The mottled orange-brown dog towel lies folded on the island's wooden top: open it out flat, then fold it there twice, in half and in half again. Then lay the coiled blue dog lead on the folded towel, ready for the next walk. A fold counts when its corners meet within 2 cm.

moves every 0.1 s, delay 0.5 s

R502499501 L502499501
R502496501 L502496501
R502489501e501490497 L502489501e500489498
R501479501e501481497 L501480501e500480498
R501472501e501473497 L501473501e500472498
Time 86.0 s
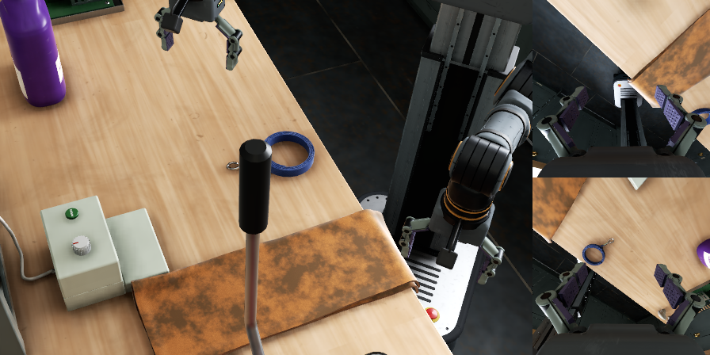C549 R480703494500600500408500538106e501616568 L577736415500600500408500538106e617707481

R502472502e500471496 L502472501e500470498
R502477502e500476496 L502477501e501475499
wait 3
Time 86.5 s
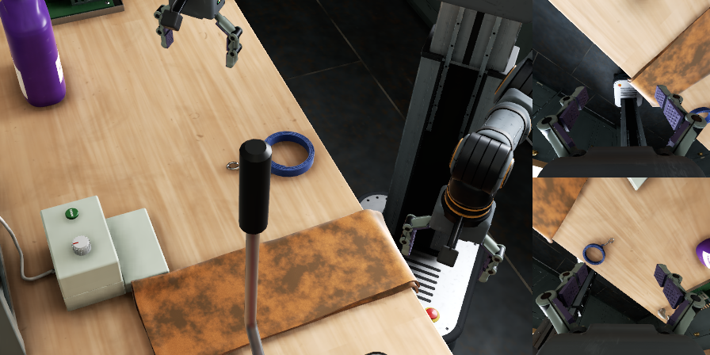C549 R480700494500600500408500538106e501612568 L577732415500600500408500538106e616703481

hold
hold
hold
hold
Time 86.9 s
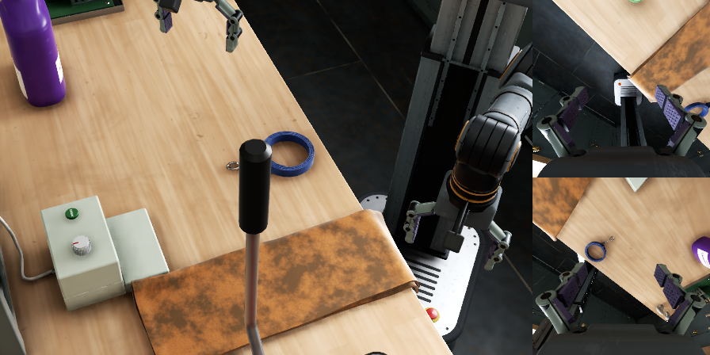C549 R480693495500600500408500538106e500606568 L577726415500600500408500538106e617697481

hold
R502501503500499500500
R502505506501498499500
R502510511502496498500
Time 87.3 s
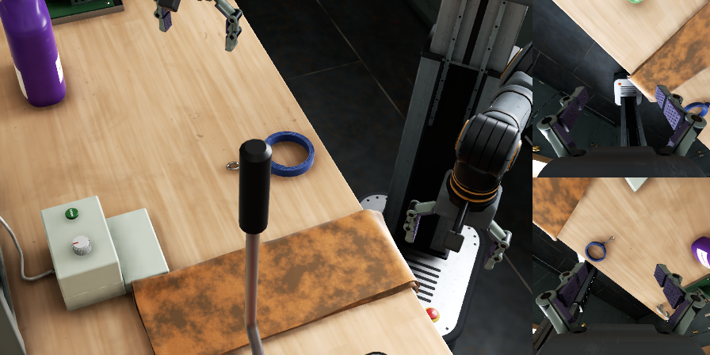C549 R480693494500600500408500538106e501606568 L577726415500600500408500538106e617697481

R502516516503494497500
R503522521504492497500
R505528525504489496500
R507533528505487495500
R510539531505485494500
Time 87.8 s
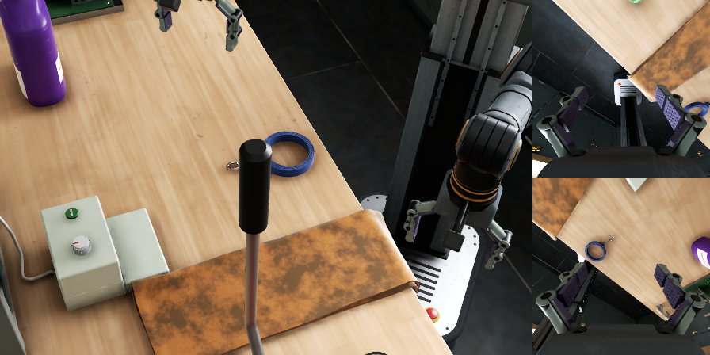C549 R480694495501600500407500537106e499608569 L577726415500600500408500538106e617697481

R513543532505483493500
R516547533505481493500
R520550532504479493500
R524552530503478494500
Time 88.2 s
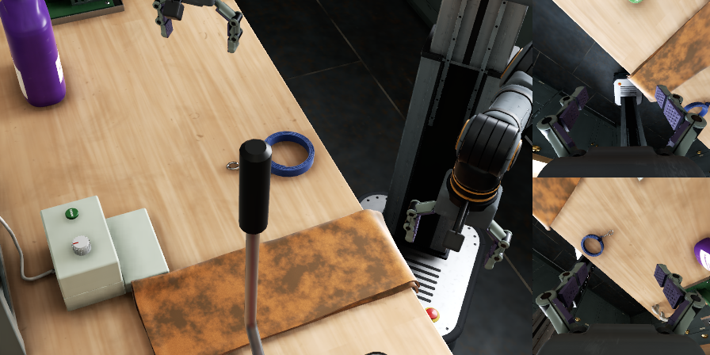C549 R480701501504600504404503529106e494616574 L577726415500600500408500538106e617697481

R529552527502478494500e496570523
R533551524500478494500e501573520
R536549519499478495500e509577520
R539546515497478495500e515582518
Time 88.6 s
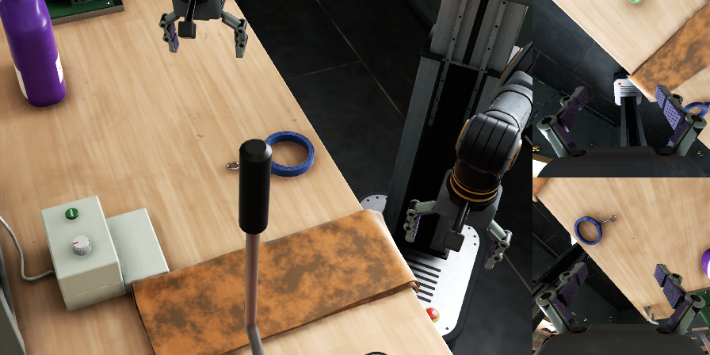C549 R483715510510599510401509511106e488634582 L577726415500600500408500538106e617697481

R542542509496479496500e524585516
R543537504495481497500
R544532500494483498500
R544527496494486499500
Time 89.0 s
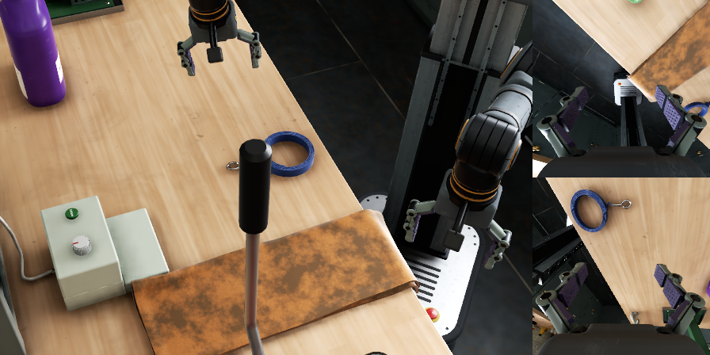C549 R491731518514598515402516488106e488656588 L577725415500600500408500538106e617696481

R543522493494488499500
R541516491494490500500
R539511490494492500500
R536507490494494500500
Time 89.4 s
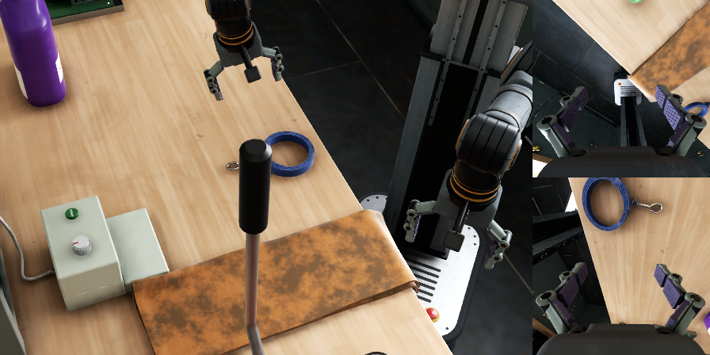C549 R503745520516598514408520466106e495681593 L577726415500600500408500538106e617697481

R533505491495496500500
R529502492496497500500
R525500494497498500500
R520498495497498500500
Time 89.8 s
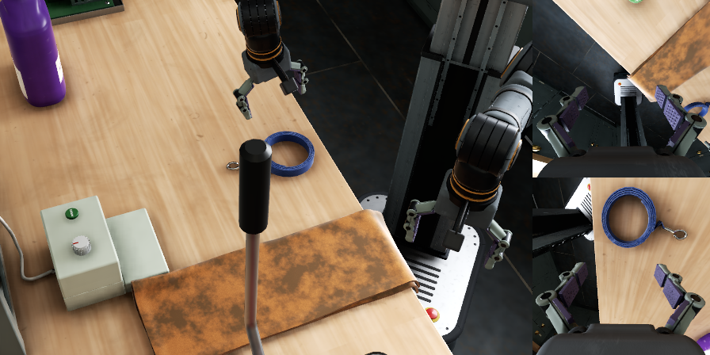C549 R516752518515598510414518453106e510702594 L577726415500600500408500538106e617697481

R516498496
R512498497
R508499498499500500500
hold
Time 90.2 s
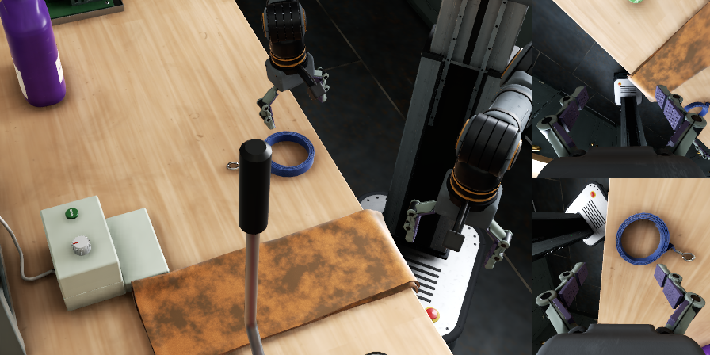C549 R526754515515599505416515448106e524714592 L577726415500600500408500538106e617697481

hold
R501499501
hold
hold
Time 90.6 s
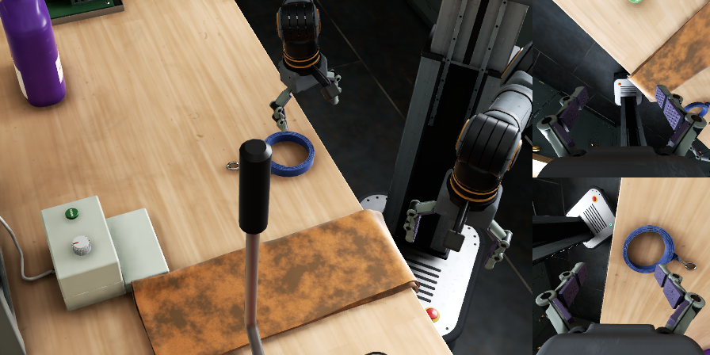C549 R530754514515599503417514446106e531718590 L577726415500600500408500538106e617696481

hold
hold
hold
R502498502
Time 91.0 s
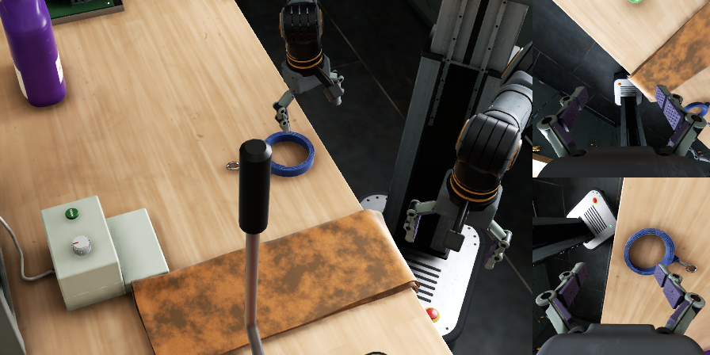C549 R531754514515599503417514446106e531718590 L577726415500600500408500538106e617697481

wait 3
R500512500499500506460
R500526500498500512460
R500536500498500514460
R502539502498500512460
R501536502499500508460
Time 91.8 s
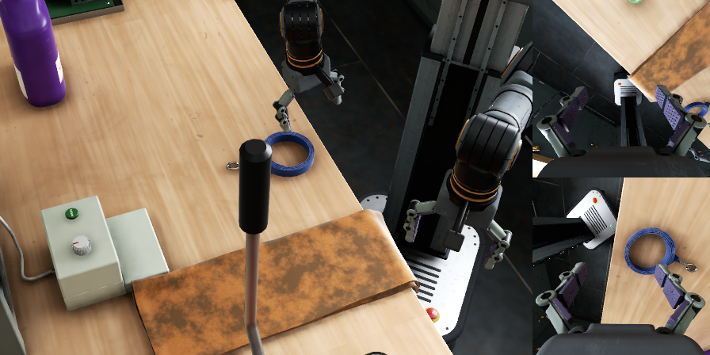C549 R531754514515599503417514446106e531718591 L577726415500600500408500538106e617697481

R501532502499500505472
R500523502
hold
R501504501500500501500
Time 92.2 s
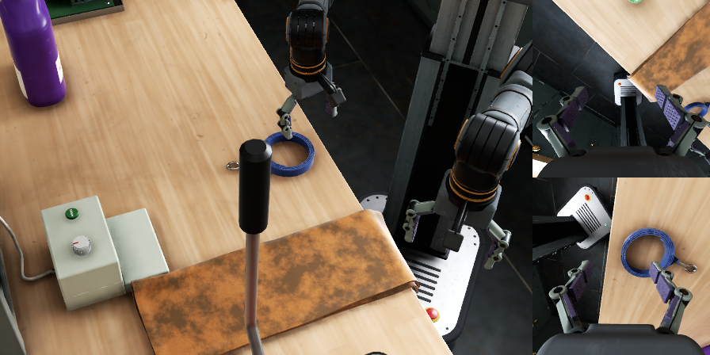C549 R531761513506600501416505446079e548723590 L577726415500600500408500538106e617697481

R501501501500500501485
R501499501
R501499500500500500500
hold
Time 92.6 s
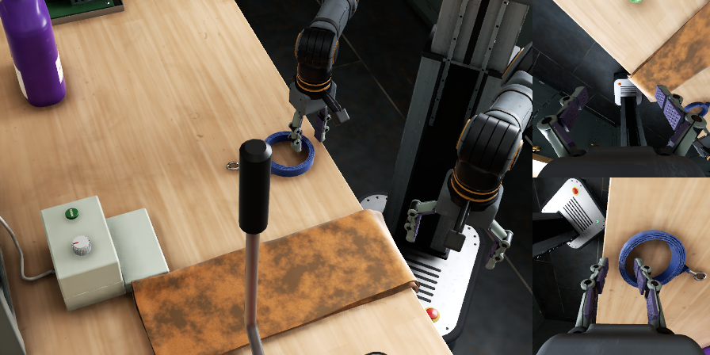C549 R531771514501600500416500446044e555723591 L577726415500600500408500538106e617696481

R501499500500500500485
R501499501
hold
hold
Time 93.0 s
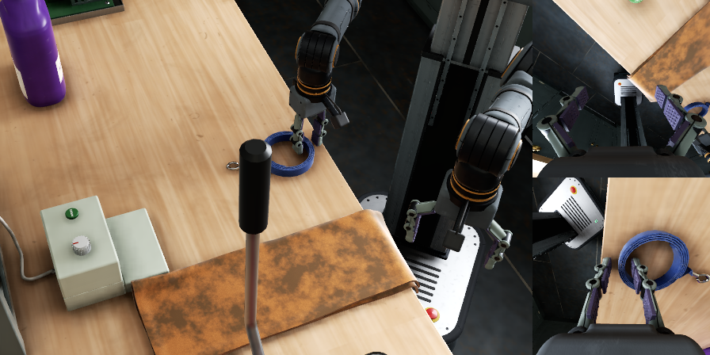C549 R531771514500600500416500446029e556723591 L577726415500600500408500538106e617696481

R501499501500500500486
R501500501
hold
hold
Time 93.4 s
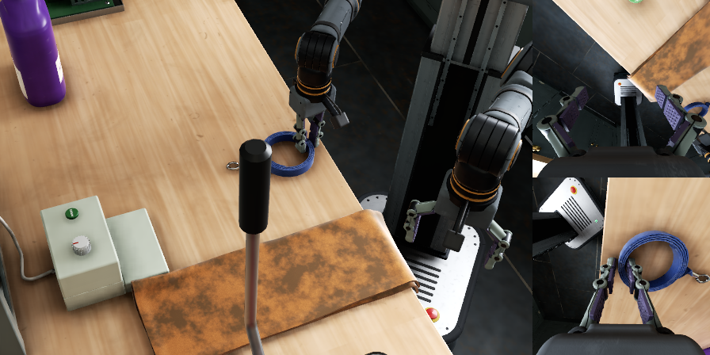C549 R531771514500600500416500446014e556723591 L577726415500600500408500538106e617696481

hold
R501493501
R501486501
R501479500
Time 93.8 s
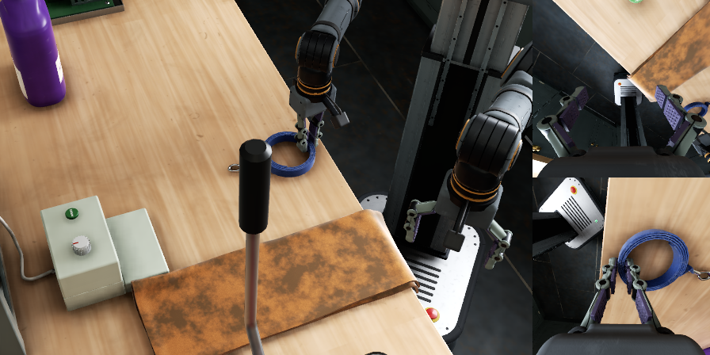C549 R531771514500600500416500446013e556723591 L577726415500600500408500538106e617696481

R501477500
R501482500
hold
R501494501
hold
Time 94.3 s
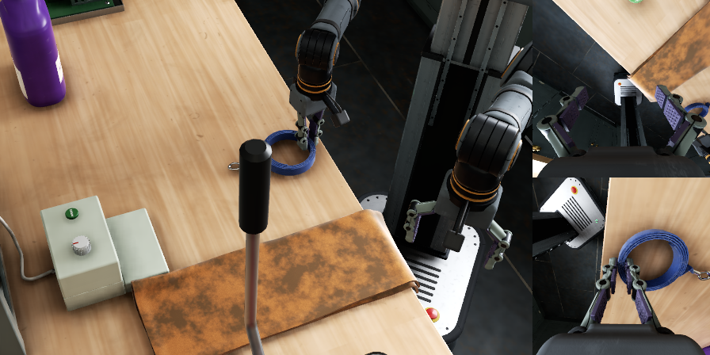C549 R531768514500600500416500446013e555723591 L577726415500600500408500538106e617696481

hold
hold
R481492499500503500500
R461484498500507500500
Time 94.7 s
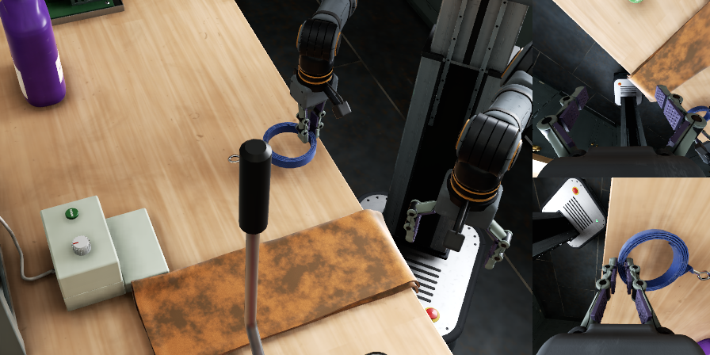C549 R531764514500600500416500446013e553723590 L577726415500600500408500538106e617696481

R441479497500509500500
R432477497500511500500
R429480497500512500500
R430483497500512500500
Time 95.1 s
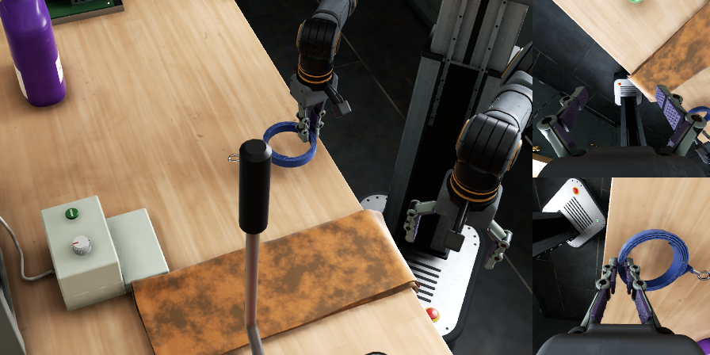C549 R529763513500600500415500447013e551723591 L578725415500600500408500538106e617697481

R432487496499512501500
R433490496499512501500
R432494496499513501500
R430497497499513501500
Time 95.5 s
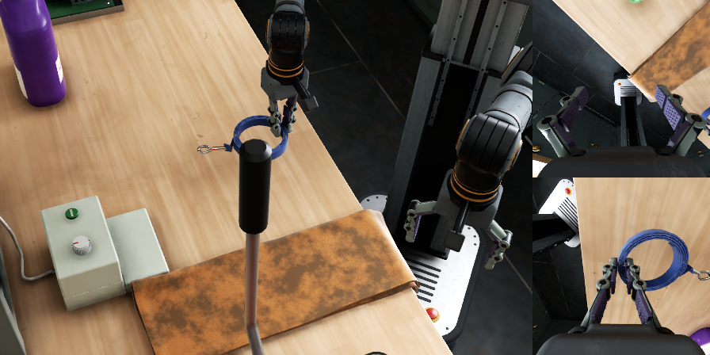C549 R508758512501600501410501457013e518710593 L577726415500600500408500538106e617697481

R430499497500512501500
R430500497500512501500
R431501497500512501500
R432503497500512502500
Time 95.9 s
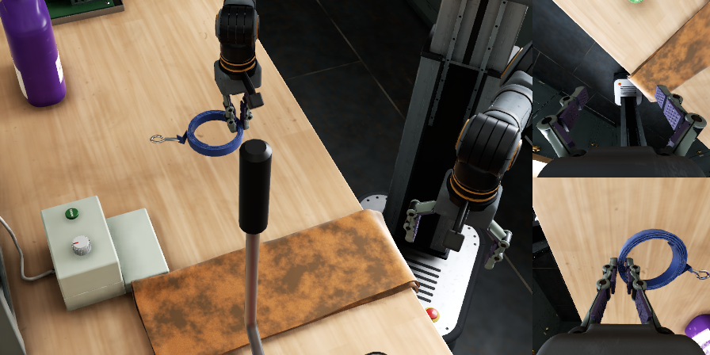C549 R490756510501600500406501467000e503696591 L577725415500600500408500538106e617697481

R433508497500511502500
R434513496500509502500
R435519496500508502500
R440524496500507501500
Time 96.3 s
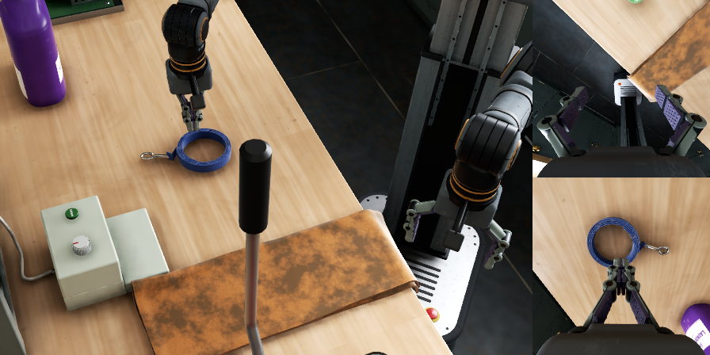C549 R468756509501600500402501480000e500695584 L577726415500600500408500538106e617697481

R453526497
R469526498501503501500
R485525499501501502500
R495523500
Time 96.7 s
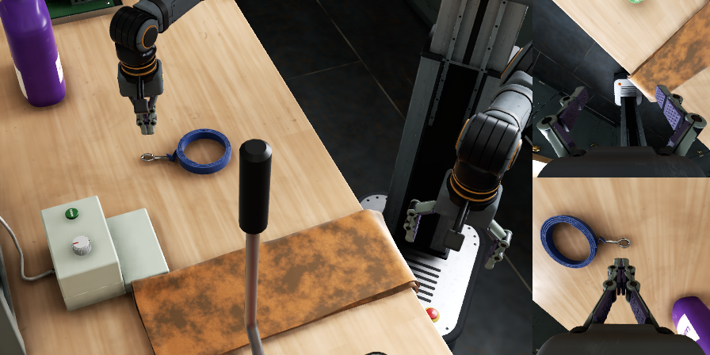C549 R446759507501600500400501491000e500698569 L577725415500600500408500538106e617697481

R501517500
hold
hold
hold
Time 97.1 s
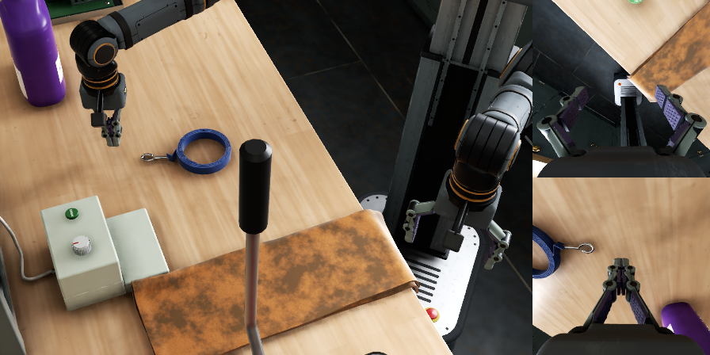C549 R433767506502600500400502496000e499695553 L577726415500600500408500538106e617697481

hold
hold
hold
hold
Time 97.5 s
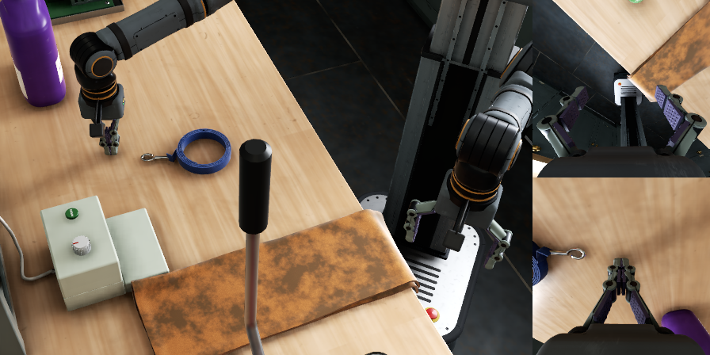C549 R433772506500600500400500496000e499695549 L577726415500600500408500538106e617697481

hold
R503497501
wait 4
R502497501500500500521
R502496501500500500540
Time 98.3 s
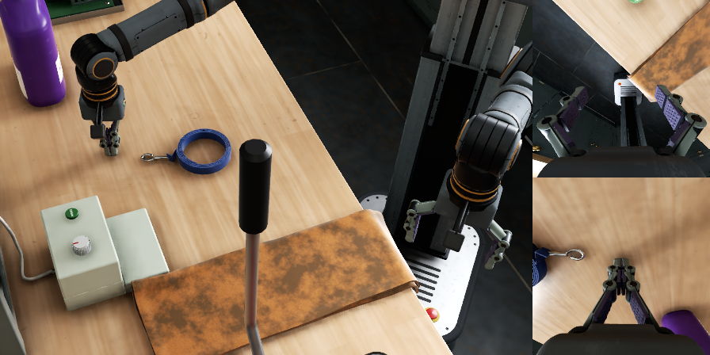C549 R433772506500600500400500496000e500696550 L577726415500600500408500538106e617697481

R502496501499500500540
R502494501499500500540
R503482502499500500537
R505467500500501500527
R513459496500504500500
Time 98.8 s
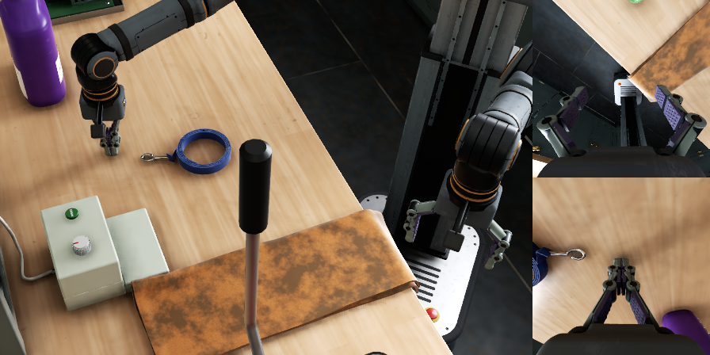C549 R433771506500600500400500496000e499696550 L577726415500600500408500538106e617697481

R523460491500509500506
R537468484500515500500
R548475478499520499505
R556480474499524499500
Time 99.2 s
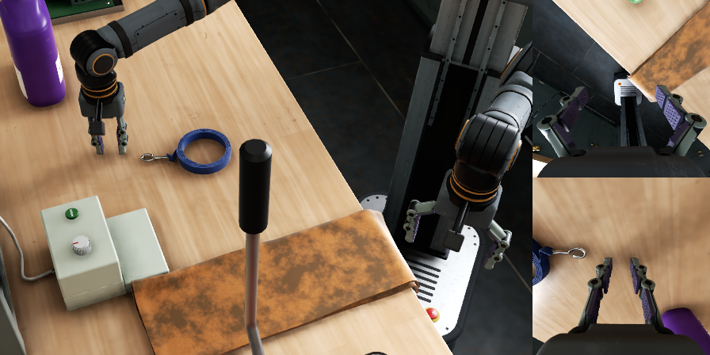C549 R433768506500600499400500496044e499696553 L577726415500600500408500538106e617697481

R560483472499526499505
R561484471499526498500
R561485471499526498505
R561486470498526498500
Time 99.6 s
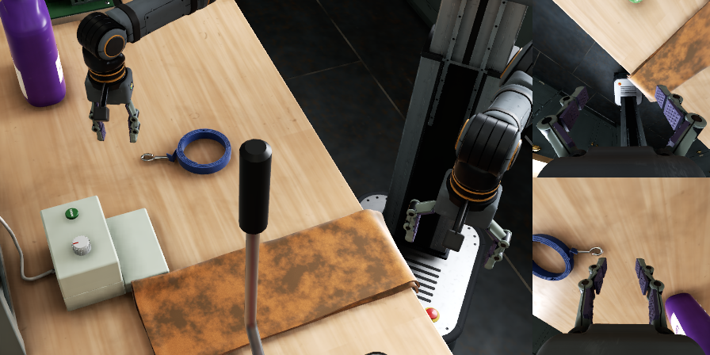C549 R443756501499600499401499511054e500698560 L577726415500600500408500538106e617697481

R561487471498527498505
R560489470498527498500
R560490470498526498505
R559493470499526496500
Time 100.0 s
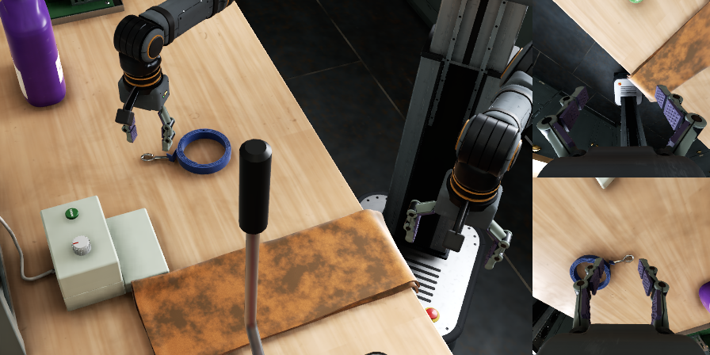C549 R459752493499600498406500535063e504703562 L577726415500600500408500538106e617697481

R559495470499525494505
R557498471500524491500
R556501471500522488505
R555503472500521486500
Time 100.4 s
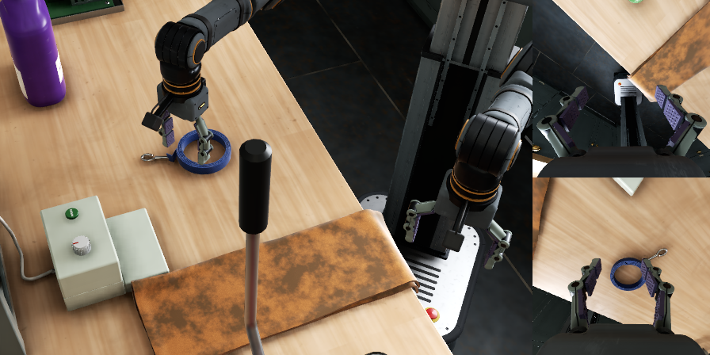C549 R479749483500600496421502562072e511710558 L577726415500600500408500538106e617697481

R554505472500521485504
R554507472501521484500
R555509472503521484505
R555510471505521484500
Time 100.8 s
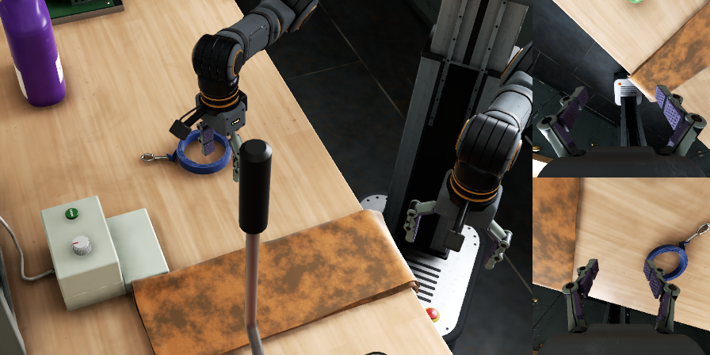C549 R494748475506600495438507578081e522716549 L577726415500600500408500538106e617697481

R555510471507520485505
R555511471508520485500
R555511471508520485505
R556511471508521485500
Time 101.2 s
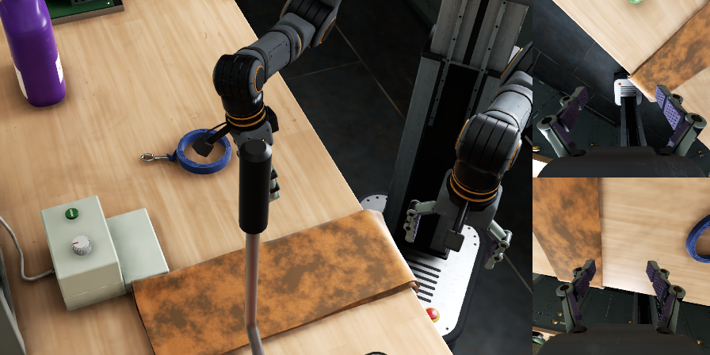C549 R513751465523597494462515591089e530718542 L577726415500600500408500538106e616697481

R556511471507521485505
R556511472507521485500
R553510473506520486500
R539507480504515489500
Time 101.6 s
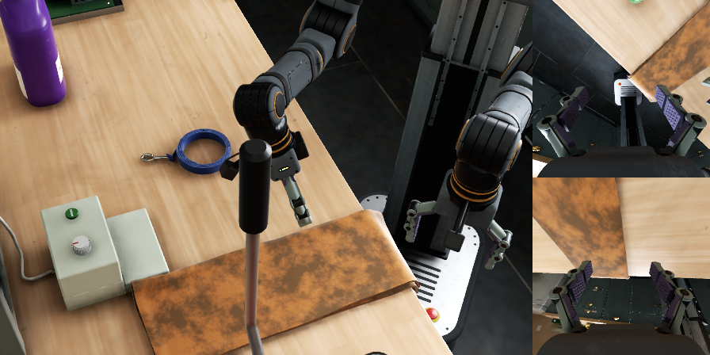C549 R527755458535594496482511598097e539717533 L577726415500600500408500538106e616697481

R524503489
hold
R503500500500502499500
hold
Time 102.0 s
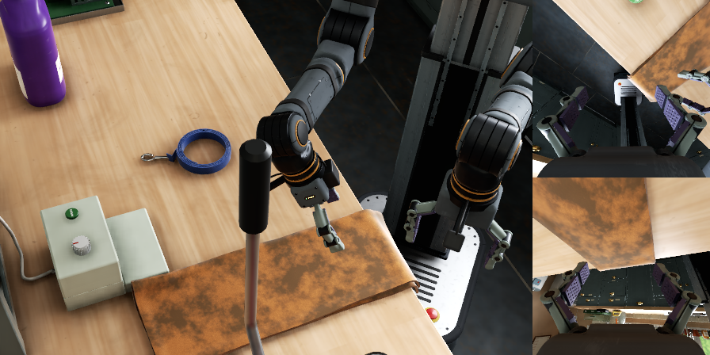C549 R544758449548587494505504600102e547716528 L577726415500600500408500538106e616697481

hold
hold
hold
hold
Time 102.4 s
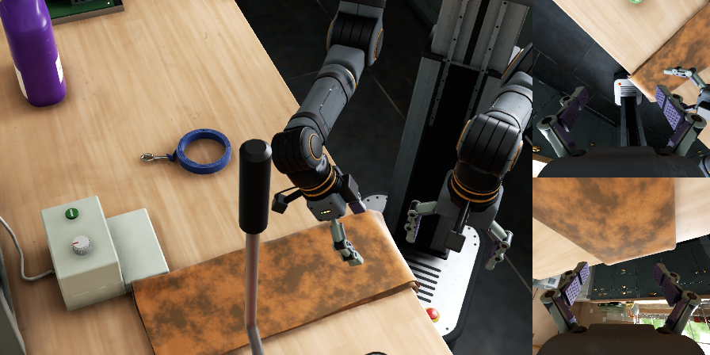C549 R550760446553585492513501599102e549716527 L577726415500600500408500538106e616697481

R500499501
R499500501
hold
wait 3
R485494517499497504493
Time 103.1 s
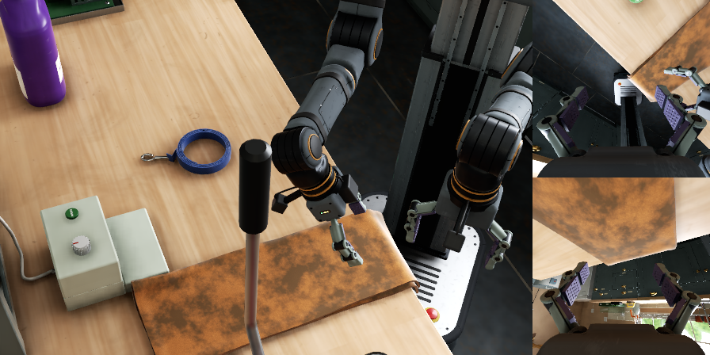C549 R550760446553585492513501599102e549716527 L577726415500600500408500538106e617697481

R469488533498495508486
R455484547497493511500
R450482553497492512479
R448483556496492512500
R448484556495493512491
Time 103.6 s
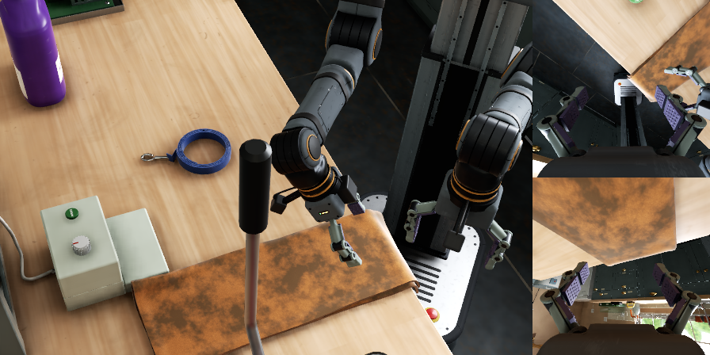C549 R549760446553585492513501599102e548716527 L577726415500600500408500538106e616697481

R449485556496493512500
R450487555498492513493
R450489555502492513500
R450492554504492512496
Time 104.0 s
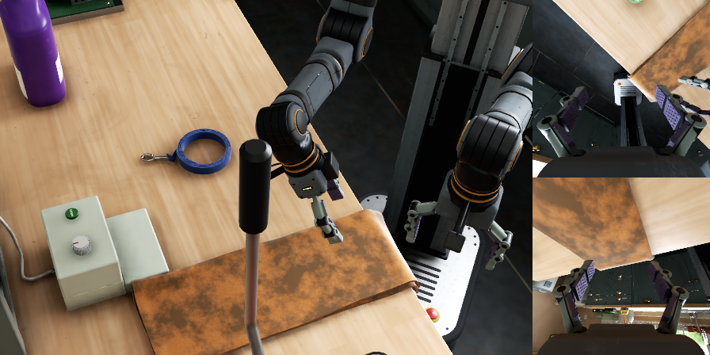C549 R534755460542590492505507600080e542720539 L577725415500600500408500538106e617697481

R450495554506492511500
R450497554506493510496
R450499555506493510500
R450501555505494509497
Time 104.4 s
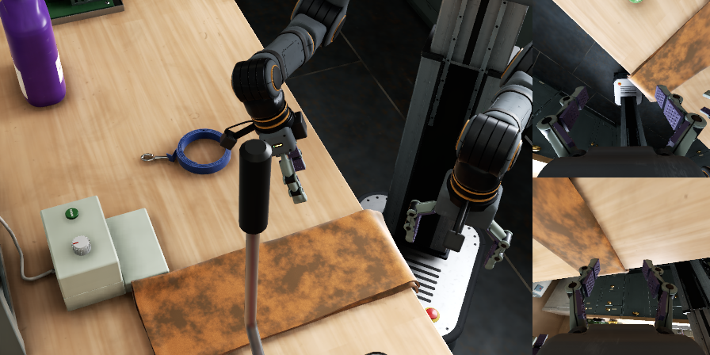C549 R518751477530595491497510599069e528720555 L577726415500600500408500538106e617697481

R450503555505494509500
R451504554505494509496
R451505554505494508500
R453504551505494508500
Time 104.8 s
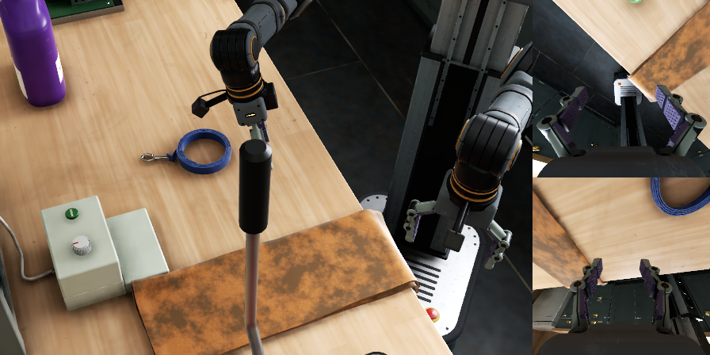C549 R504750491521598497489505599062e514713570 L577726415500600500408500538106e617697481

R466502538
R481499522503497503500
hold
hold
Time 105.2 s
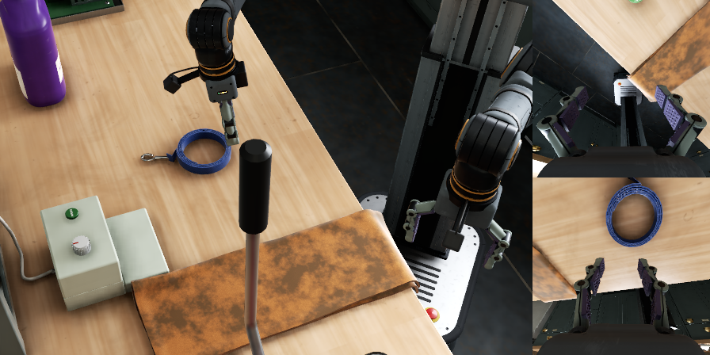C549 R486752509511599504482498598055e501696586 L577725415500600500408500538106e617697481

hold
R501499502
R500502502499499501493
R498514501496494502500
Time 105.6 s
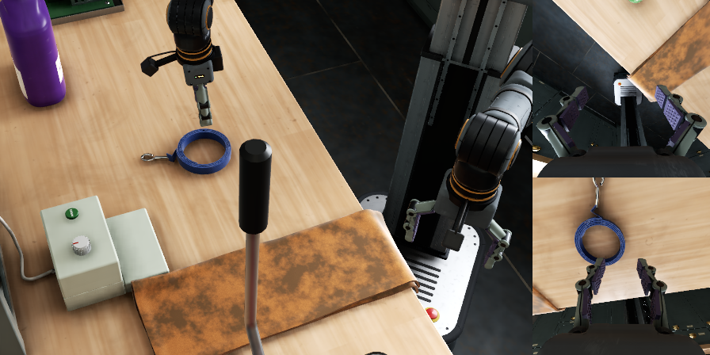C549 R477753518506600508478494597055e495683591 L577725415500600500408500538106e617697481

R496528499494488504489
R496537498493485504500
R497539498494486504500
R499537499495491503500
